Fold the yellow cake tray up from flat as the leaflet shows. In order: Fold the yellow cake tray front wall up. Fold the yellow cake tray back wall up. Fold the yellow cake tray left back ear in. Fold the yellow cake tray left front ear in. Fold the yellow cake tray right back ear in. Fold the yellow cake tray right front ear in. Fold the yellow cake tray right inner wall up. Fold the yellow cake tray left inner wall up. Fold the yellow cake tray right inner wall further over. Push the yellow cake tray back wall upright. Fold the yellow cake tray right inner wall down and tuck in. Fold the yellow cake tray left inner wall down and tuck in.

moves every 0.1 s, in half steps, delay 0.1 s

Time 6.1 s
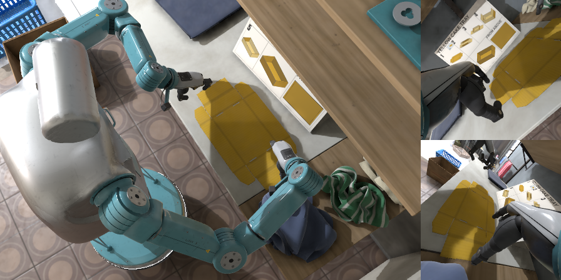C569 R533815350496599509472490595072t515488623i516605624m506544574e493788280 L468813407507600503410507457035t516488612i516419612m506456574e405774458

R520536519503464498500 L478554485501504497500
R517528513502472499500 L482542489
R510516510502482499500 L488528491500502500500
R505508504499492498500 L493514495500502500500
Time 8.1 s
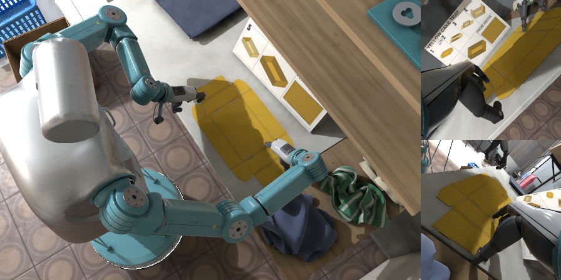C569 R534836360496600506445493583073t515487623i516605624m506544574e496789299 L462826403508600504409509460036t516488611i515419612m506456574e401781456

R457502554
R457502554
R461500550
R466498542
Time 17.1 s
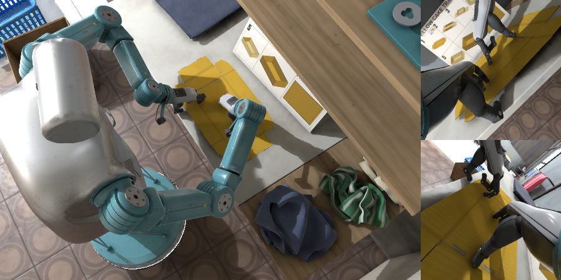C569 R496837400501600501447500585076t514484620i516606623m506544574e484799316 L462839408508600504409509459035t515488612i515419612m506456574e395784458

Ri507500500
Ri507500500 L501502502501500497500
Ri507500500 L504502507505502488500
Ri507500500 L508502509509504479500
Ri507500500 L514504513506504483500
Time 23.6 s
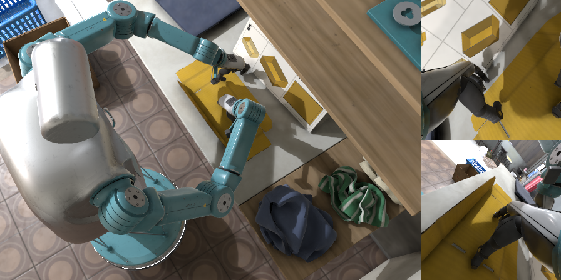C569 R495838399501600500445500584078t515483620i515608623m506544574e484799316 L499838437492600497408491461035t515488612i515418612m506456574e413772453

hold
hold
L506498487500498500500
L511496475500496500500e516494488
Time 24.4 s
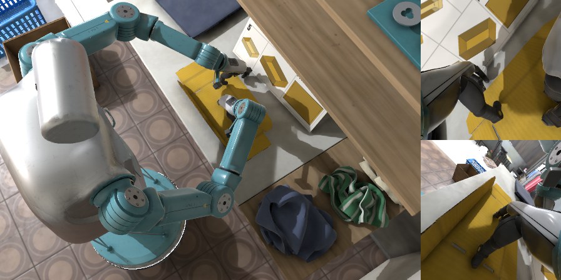C569 R495838399501600500445500584077t515484620i515608623m506544574e484799316 L501839433493600497409492460036t515488612i515418612m506456574e415772451

L479508487
L476508486
L483506491i501502501
L488504495499500503500
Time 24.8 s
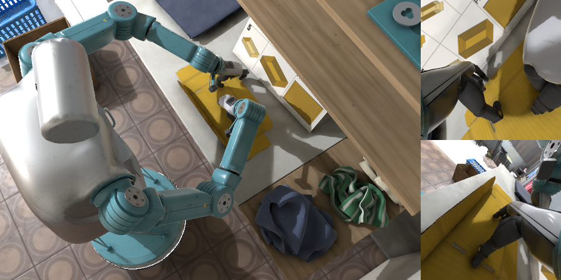C569 R495838399501600500445500584077t515484620i515608623m506544574e484799316 L497839431494600497409493460038t515488612i514412612m506456574e413772452

L491498496502500496500i502509500
L490490494505500488500i502511499
Ri501498500 L489486493508502482500i502513499
Ri501498500 L490486490510502478500i502515498
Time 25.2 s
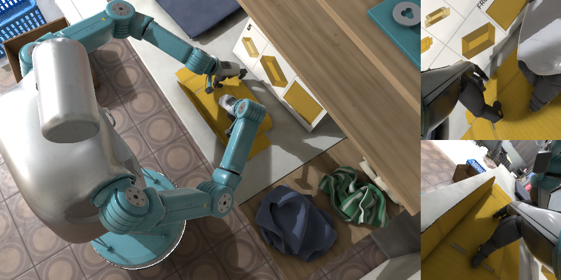C569 R495838399501600500445500584077t515484620i516608623m506544574e484799316 L496837431500600500409500459039t515487612i514411613m506456574e411773454

L486484487509502476500i502515498
L491482496508500477500i500501500e478504515
L515494522500500500500i499495501
Ri500498500 L537508545491500524500i499494501
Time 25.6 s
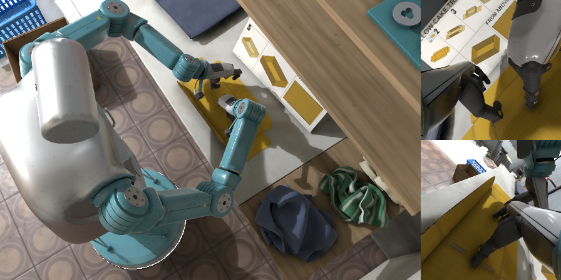C569 R495838399501600500445500584077t515484620i516608623m506544574e484799316 L494833429515599507410516460033t515488612i516424612m506456574e406775457

Ri500498500 L532522544487500533500
L510536529486500531500
Rt500500501 L500528516490500519500
Ri500498500
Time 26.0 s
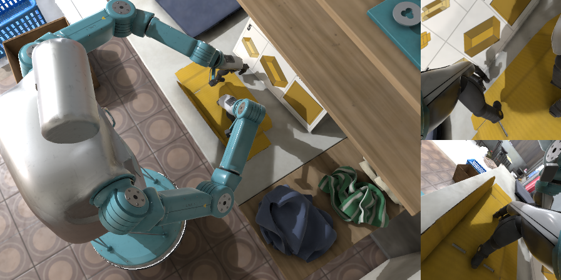C569 R495838399501600500445500583077t515484620i516608623m506544574e484799316 L498839437493600497409492460035t515488612i515419613m506456574e412771454

Ri500498500
Ri500498500 Li500499500
Rt500501500i500497500 L502502499
Rt500501500 L509500488
L517498477500498500500
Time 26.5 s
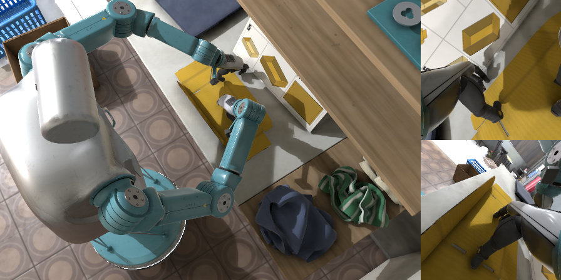C569 R495838399501600500445500583078t515483620i515608623m506544574e484799316 L498839437492600497409492460035t515488612i515419612m506456574e413771454

L512504481
L502512492
L493512495
L485510490
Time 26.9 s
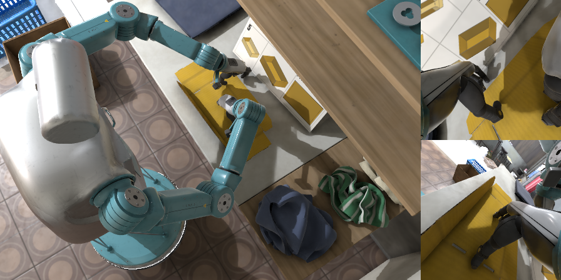C569 R495838399501600500445500583078t515483620i515608623m506544574e484799316 L500839434493600497409492459035t515487612i515418612m506456574e415772451

L478510485e489498509
L475508484
L480508489i500502501
L487506494i500507500
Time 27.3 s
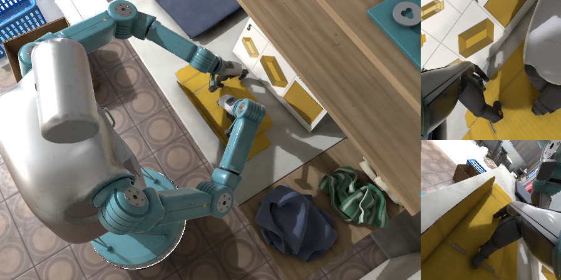C569 R495838399501600500445500583078t515483620i515608623m506544574e484799316 L497839431494600497409493459038t515487612i515413612m506456574e413771453

L488498495501500497500i501510500
L487490494505500488500i502513499
L486486492508500482500i502515499
Ri499497500 L487486489509500479500i502516498
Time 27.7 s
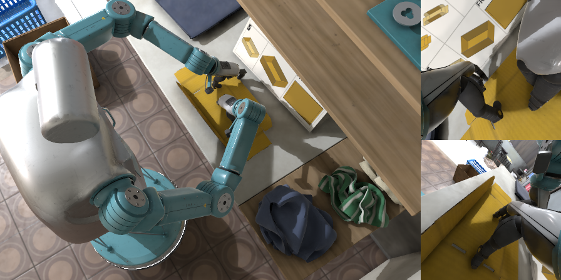C569 R495838399500600500445500583078t515483620i516608623m506544574e484799316 L495837430498600499409498458039t515487612i514410613m506456574e411772455

Ri498497500 L486486487509502476500i503517498
Ri498497500 L488486491509502479500i503517497
L511496515500502500500i503517497
Ri497497500 L534508540491502524500i503516497e531470494
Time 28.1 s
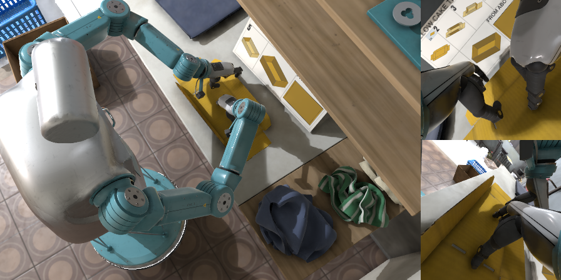C569 R495838399500600500444500583078t515483620i517608623m506544574e484799316 L494833430515599507411517458037t515487612i514415613m506456574e406774457

L532524544485500534500i501506499e538470485
Rt501500500 L515534531486500531500i499493502e531486482
L503526514490500519500i498490502e515496487
L501512506
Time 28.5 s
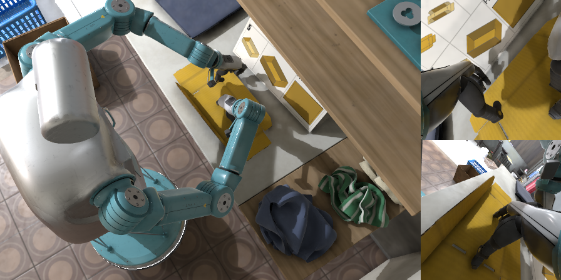C569 R494838399501600500444500583078t514483620i516608623m506544574e484799316 L498837437495600498409495458031t515488612i517427611m506456574e412769455

Ri498497500 Li499496500
hold
Li500499500
L494506501500498500500
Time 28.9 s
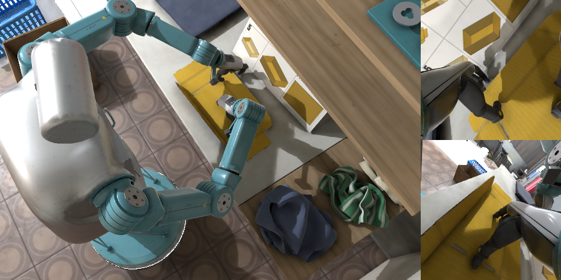C569 R494838399501600500444500583078t514483620i516608623m506544574e484799316 L498839437492600496409491458035t515488612i515419612m506456574e413769454

Rt502500500 L486510499500496500500
L482510492500496500500
L480508489
Ri497497500 L484504493
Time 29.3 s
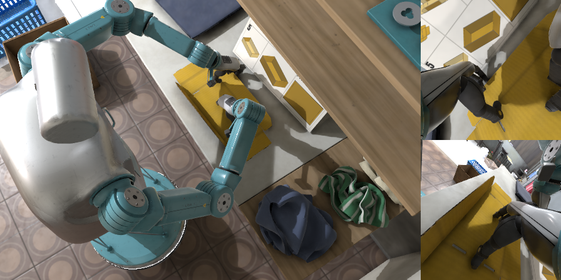C569 R494838399501600500444500583078t515483620i516608623m506544574e484799316 L495839436493600497410492456035t515487612i515418612m506456574e411770455

L492500498
Ri497497500 L496496498
L499490498
Ri498497500 L499482498
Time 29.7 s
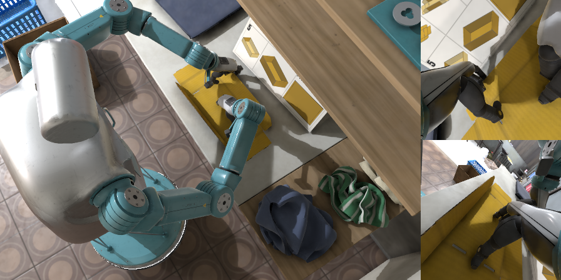C569 R494838399500600500444500583078t515483619i515608623m506544574e484799316 L493838435492600496410492456036t515487612i515417612m506456574e410770456

Ri498496500 L498476497i500502500
L492472493
L486468487
L479470484i501502500
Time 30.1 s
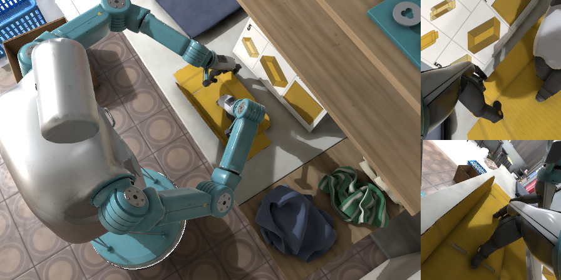C569 R494838399500600500444500583078t515483619i515608623m506544574e484799316 L491833433492600496411491456036t515487612i515418613m506456574e409768457

Rt501501500 L476476482e489484513
L470486480i501503499e489488513
Rt500501501 L467494478
L466502476
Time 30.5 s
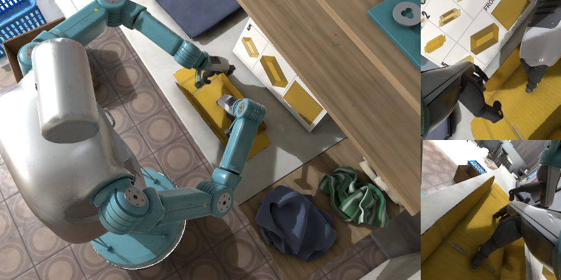C569 R494838399500600500444500583078t515483619i515608623m506544574e484799316 L485828429493600496410492456036t515487612i515417613m506456574e407765460

L466510476
L469522478
L473522481i500504499
L480488486
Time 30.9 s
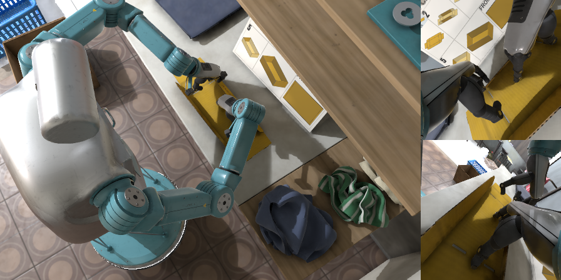C569 R494838399500600500444500583078t515483620i515608623m506544574e484799316 L478831424493600496410492456036t515487612i515418612m506456574e404767461

L491450492
L505444502e504466507
L514460508i500498501e506470503
L512480509
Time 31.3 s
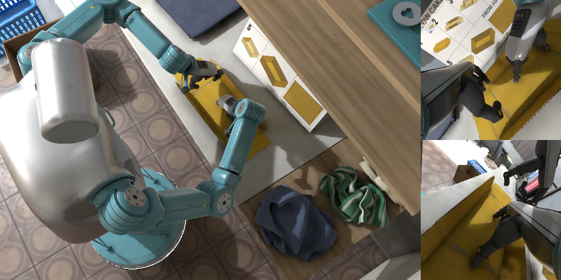C569 R494838399501600500444500583078t515483620i515608623m506544574e484799316 L477822423493600496410492456034t515487612i515421612m506456574e403764462

hold
Li500499500
hold
hold
